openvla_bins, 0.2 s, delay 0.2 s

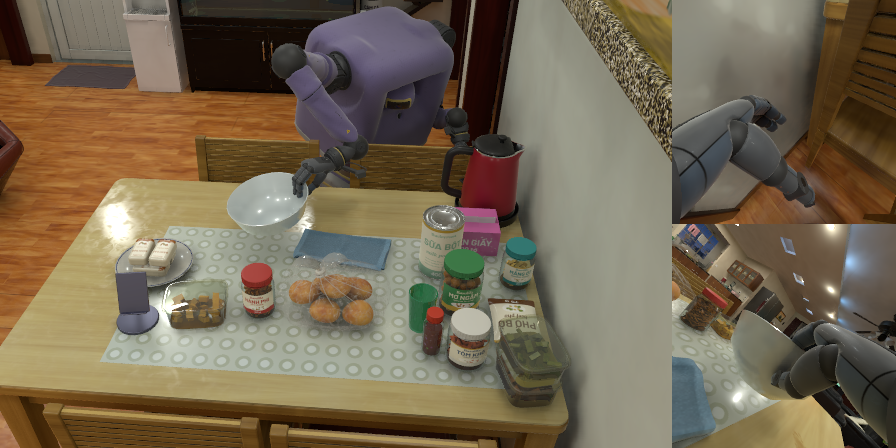R -92 -84 1672, -53 83 14, -63 -28 -73, 2, tips 17 32 105, 26 49 107, 7 49 107. L 418 -163 2150, -41 89 21, -84 -46 29, 83, tips 17 11 104, 26 -92 107, 7 -92 107. Camera 1794, 0 -81 -59

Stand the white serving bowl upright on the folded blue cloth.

158 130 124 128 111 117 0 128 128 128 128 128 128 128 128 128 128 128 128 128 128 128 255 128 128 128 128 128 128 128 128 128
